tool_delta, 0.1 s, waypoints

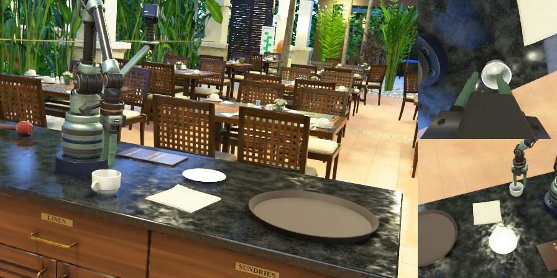R -265 394 1415, -4 100 6, 51 7 -86, 43. Camera 492, 2 21 98, 100 -8 0

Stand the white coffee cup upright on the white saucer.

R501514500495500496500
